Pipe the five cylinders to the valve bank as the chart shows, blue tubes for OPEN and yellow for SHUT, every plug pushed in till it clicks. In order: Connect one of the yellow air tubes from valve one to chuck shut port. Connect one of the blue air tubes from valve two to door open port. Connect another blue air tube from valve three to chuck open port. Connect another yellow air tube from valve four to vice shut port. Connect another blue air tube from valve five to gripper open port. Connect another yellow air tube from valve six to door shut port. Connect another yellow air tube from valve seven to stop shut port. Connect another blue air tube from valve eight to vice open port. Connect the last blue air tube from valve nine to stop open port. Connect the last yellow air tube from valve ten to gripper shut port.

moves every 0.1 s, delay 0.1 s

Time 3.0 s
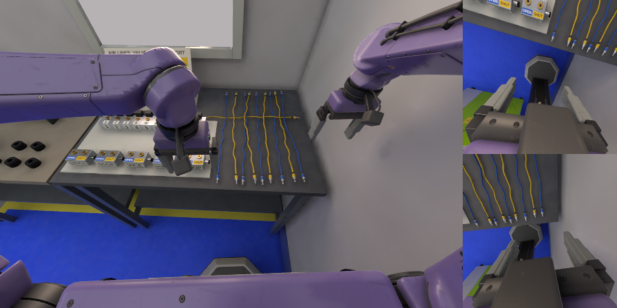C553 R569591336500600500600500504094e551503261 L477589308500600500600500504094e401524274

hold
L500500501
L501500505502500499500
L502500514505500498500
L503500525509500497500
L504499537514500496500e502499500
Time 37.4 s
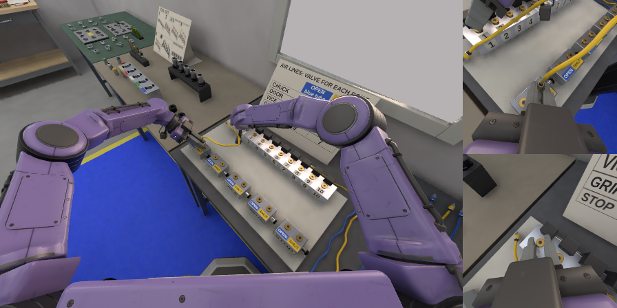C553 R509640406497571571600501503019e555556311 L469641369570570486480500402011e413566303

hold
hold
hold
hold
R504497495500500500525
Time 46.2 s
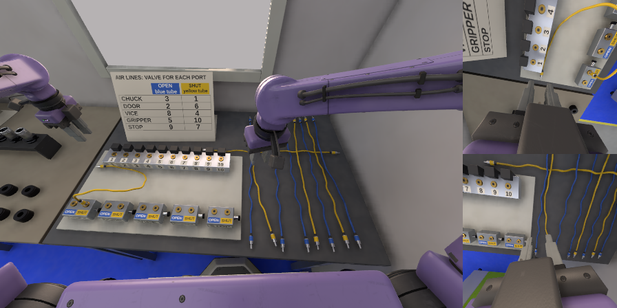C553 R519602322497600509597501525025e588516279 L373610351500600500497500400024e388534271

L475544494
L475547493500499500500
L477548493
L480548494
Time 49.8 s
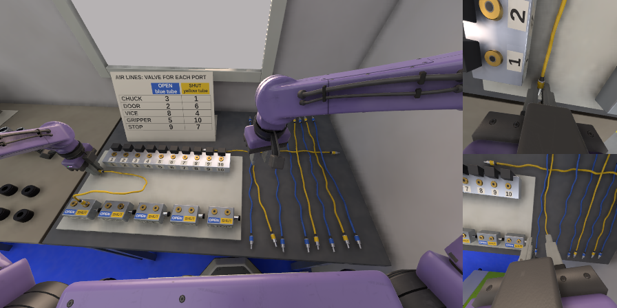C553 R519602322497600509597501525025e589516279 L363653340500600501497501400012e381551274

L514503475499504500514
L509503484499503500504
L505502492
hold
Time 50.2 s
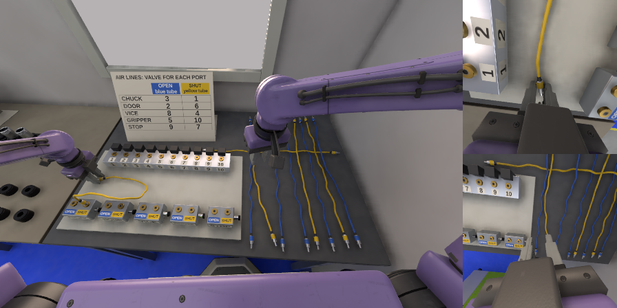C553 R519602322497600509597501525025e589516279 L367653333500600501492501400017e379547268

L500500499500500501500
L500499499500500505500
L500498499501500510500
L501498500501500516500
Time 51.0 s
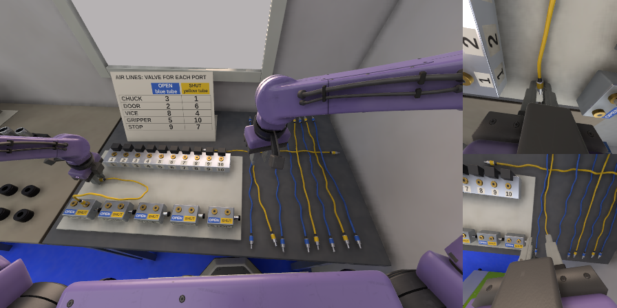C553 R519602322497600509597500525025e589516279 L368653332479598502492500400017e388538274

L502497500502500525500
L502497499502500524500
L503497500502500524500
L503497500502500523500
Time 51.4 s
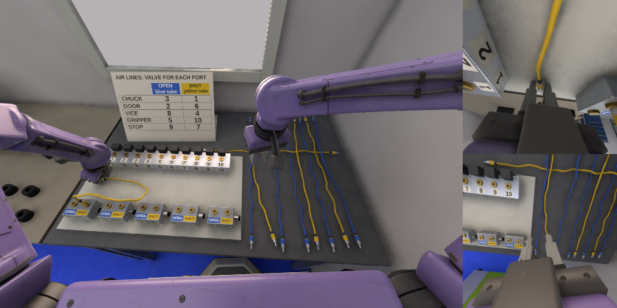C553 R519602322497600509597500525025e589516279 L368652332450586504492500400017e407533288

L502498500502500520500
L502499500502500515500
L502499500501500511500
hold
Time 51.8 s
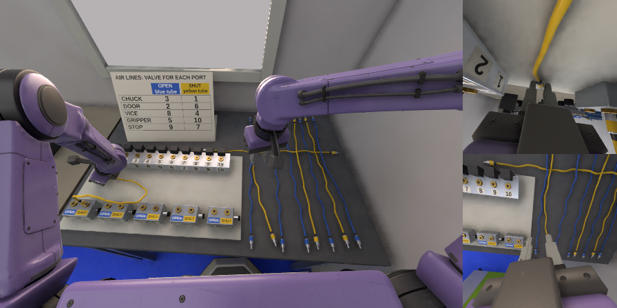C553 R519602322497600509597501525025e588516279 L368651332434575506492500400017e427536298

hold
hold
hold
L500500500500497500500
L501501499500493500500
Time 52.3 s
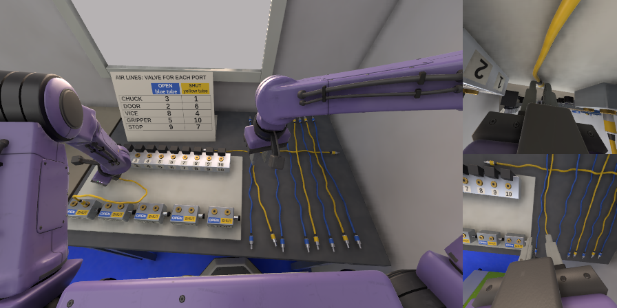C553 R519602322497600509597501525025e588516279 L369651332430571506492500400017e431538299

L502502500500490500500
L503502500500490500500
L503503500500493500500
hold
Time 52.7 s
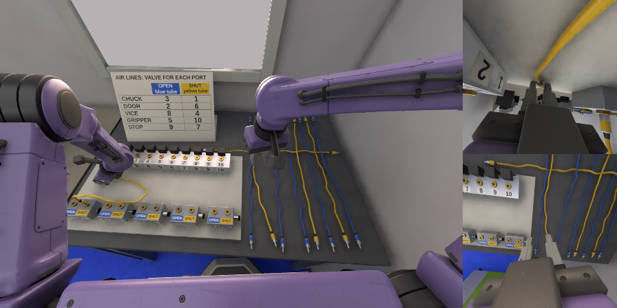C553 R519602322497600509597501525025e589516279 L369652332429571500501500400017e430539300

hold
hold
hold
L501502500500500500483
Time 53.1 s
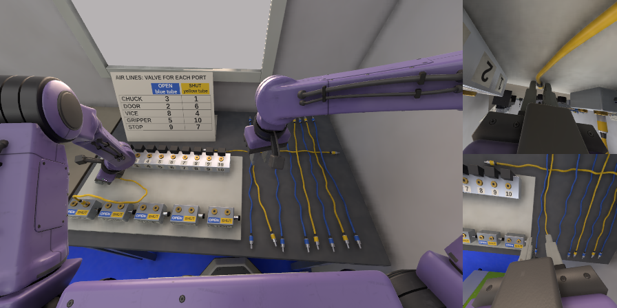C553 R519602322497600509597501525025e588516279 L369652333429571497504500400017e430539300

hold
hold
hold
L500500500500500499500
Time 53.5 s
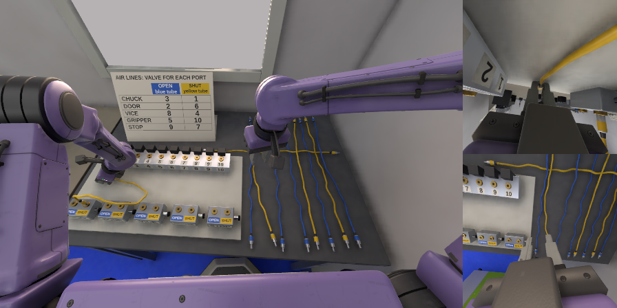C553 R519602322497600509597501525025e588516279 L369652333429570497504500400011e430540300

L500494499
L500486499
L499473500500500498500
L499465500500499497500
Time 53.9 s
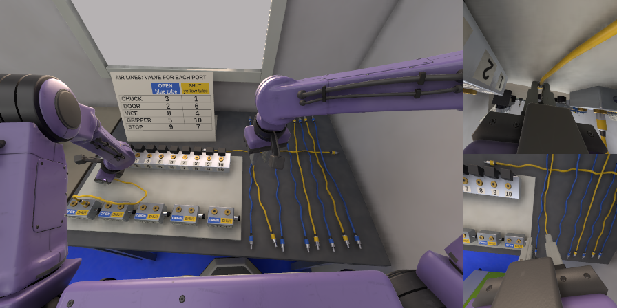C553 R519602322497600509597501525025e589516279 L370651332429571497504500400011e430538299

L498463501500498493500
L497466502500498488500
L496472504501498482500
L496476505501497478500e440482457
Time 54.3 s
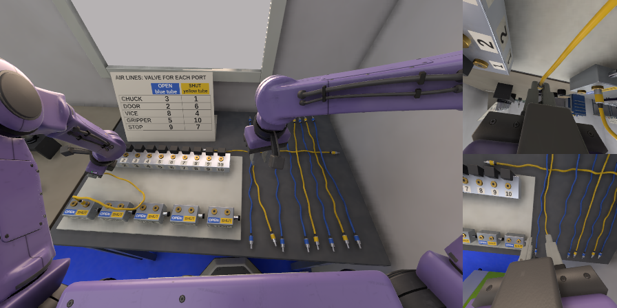C553 R519602322497600509597501525025e588516279 L369639333434575497505500400011e424528292

L495479505502497476500
L494479505502496475500
L495479505502496474500
L495479505502496474500
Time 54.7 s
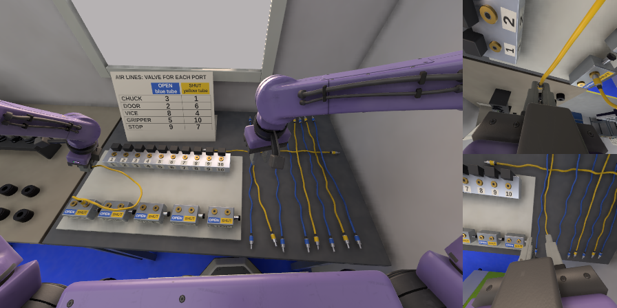C553 R519602322497600509597501525025e589516279 L368632334455589496509500400011e406523278

L496478505503497474500
L496478505503497474500
L496477504503497474500
L496476504503496475500
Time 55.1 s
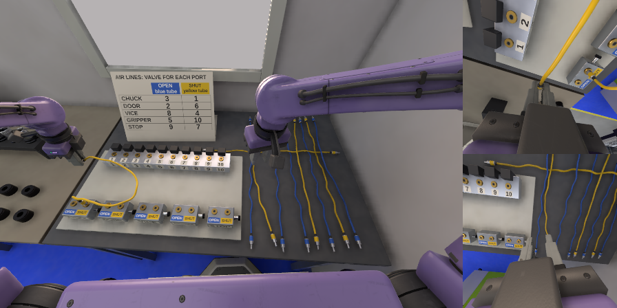C553 R519602322497600509597501525025e589516279 L366625336483598498513500401011e391527266

L495475505504496475500
L495475506504496475500
L495476507505496475500
L496477507505496475500
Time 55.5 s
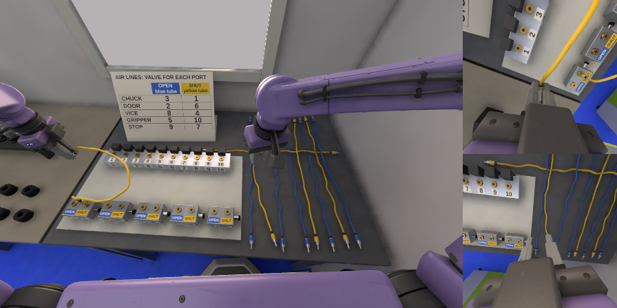C553 R519602322497600509597501525025e589516279 L365617337511599502517500402011e382534261

L497481507505495475500
L499484509505494476500
L501491511505492476500
L503498513506490477500
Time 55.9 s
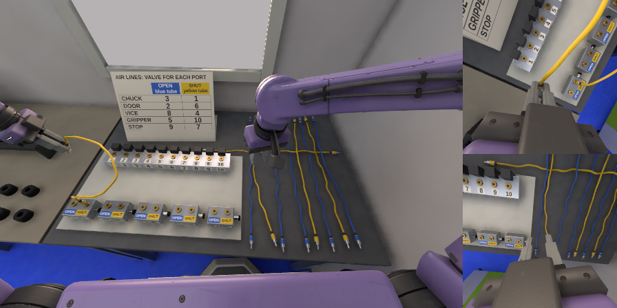C553 R519602322497600509597501525025e589516279 L364610340537592509523501403011e378542260

L505504514507489478500
L506506515508488479500
L506507516508487479500
L505507516509487479500
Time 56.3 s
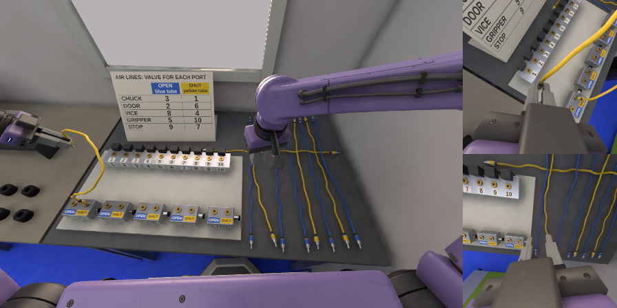C553 R519602322497600509597501525025e589516279 L365610344557579521534500406011e375549262

L505507517509487479500
L505507517510487481500
L509512517507489487500
L513519517503491494500
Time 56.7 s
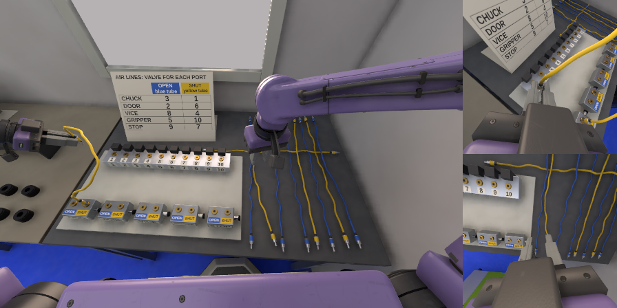C553 R519602322497600509597501525025e589516279 L367612350570562537547500412011e373557262

L519530517497495505500
L522538518493497512500
L521540514492499515500
L516539510493500513500
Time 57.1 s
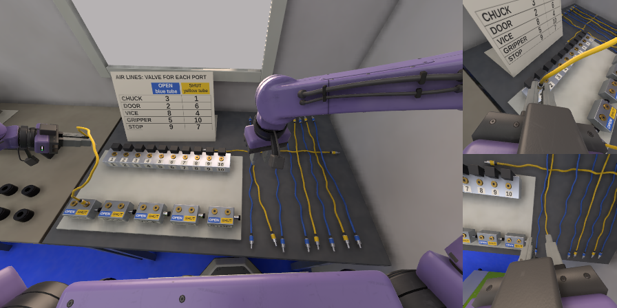C553 R519602322497600509597500525025e589516279 L372620356567561542553500415011e374558264

L509531505
L504525501
L501515500
hold
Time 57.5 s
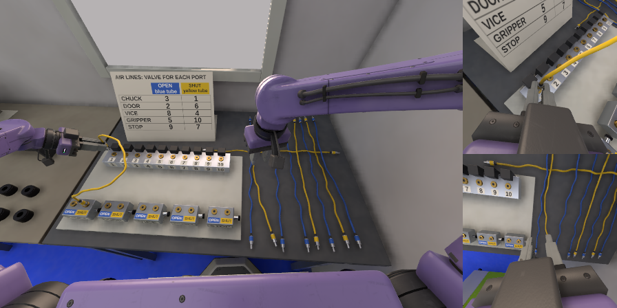C553 R519602322497600509597501525025e588516279 L375631358560570538553500415011e376557268

hold
hold
hold
hold
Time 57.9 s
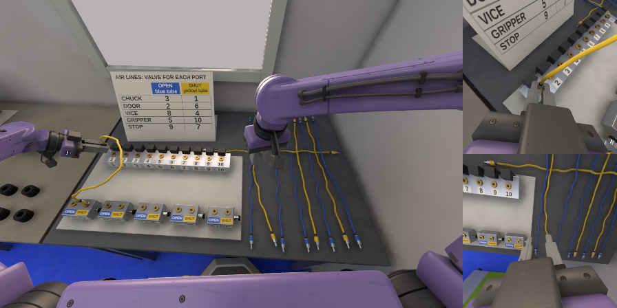C553 R519602322497600509597501525025e589516279 L376634358560570538553501415011e376558269

hold
hold
hold
hold
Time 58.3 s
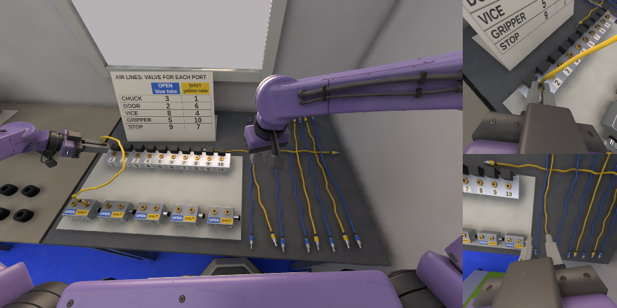C553 R519602322497600509597501525025e589516279 L376634358560570538553501415011e376558269

hold
hold
L500488499
L499475497501500498500
L494465489504502493500
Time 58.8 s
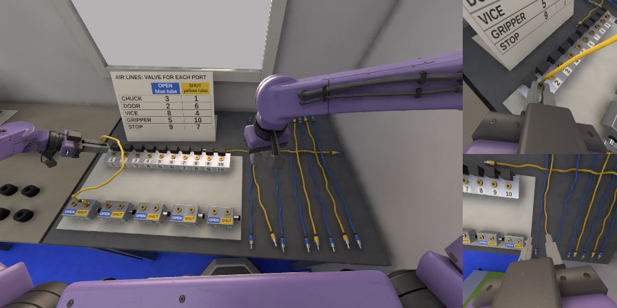C553 R519602322497600509597501525025e589516279 L376633358560570538553501416011e376558269

L488462480507504487500
L483461472510506482500
L480461469511506480500
L479462467511506479500
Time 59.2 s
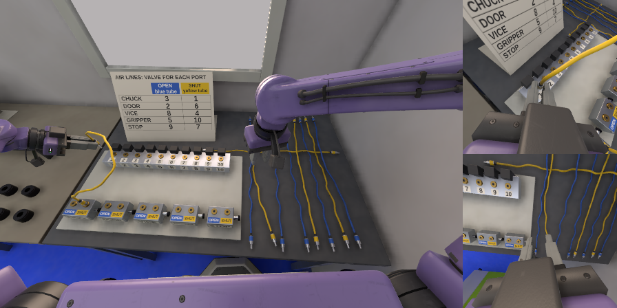C553 R519602322497600509597501525025e588516279 L373621353568561541551500414011e372558262

L480463468511507479500
L483468473509506481500
L486475479508505485500
L491485487
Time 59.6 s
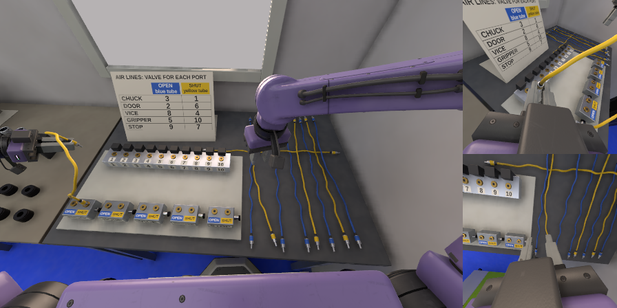C553 R519602322497600509597501525025e589516279 L366610343582540542546500411011e370563256

hold
hold
hold
L501499500
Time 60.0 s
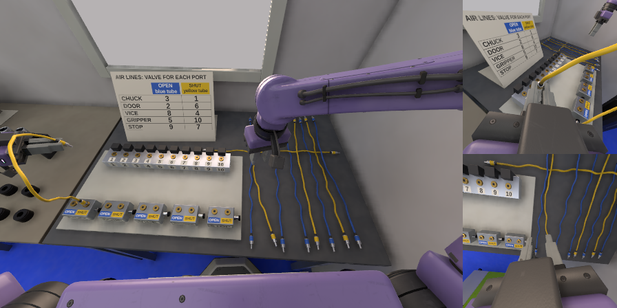C553 R519602322497600509597501525025e589516279 L364606340585531542544500410011e370565256

hold
hold
hold
hold
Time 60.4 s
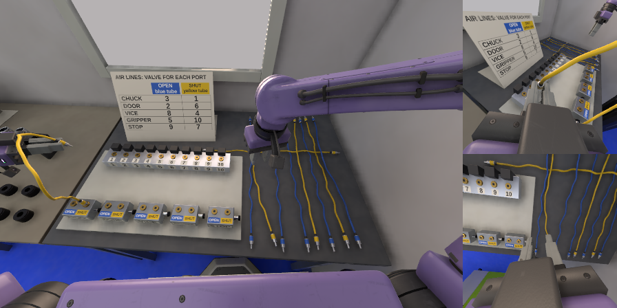C553 R519602322497600509597501525025e589516279 L364606340585531541543501410011e369565256

hold
L503505505498499503500
L507512510497498506500
L513521519494497512500
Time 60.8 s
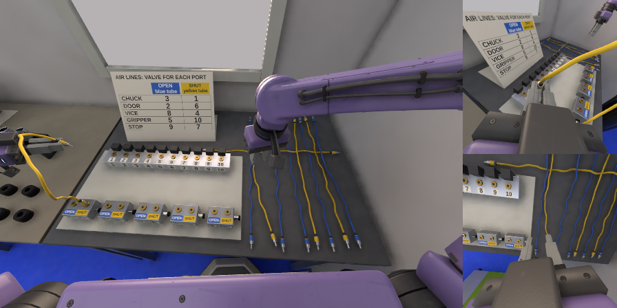C553 R519602322497600509597501525025e589516279 L364606340585532542544500410011e370565256

L517528525492495517500
L519532529490494520500
L519535530489494521500
L518536529489494521500
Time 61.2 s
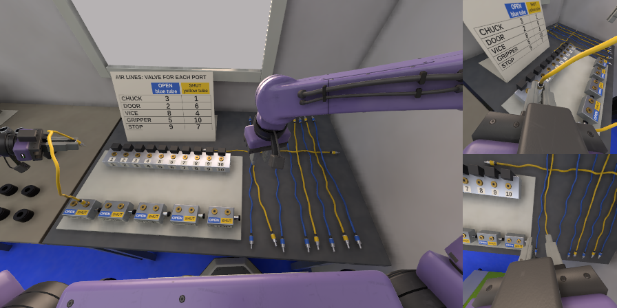C553 R519602322497600509597501525025e589516279 L369614347578547542547500412011e371562258

L517536527489494520500
L513534521492495515500
L508532514495497510500
L503527507
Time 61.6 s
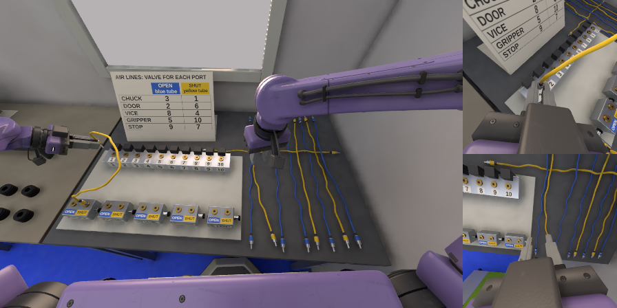C553 R519602322497600509597501525025e589516279 L375625356563567539552500415011e374556265

L501521502499499502500
L500513500
hold
hold
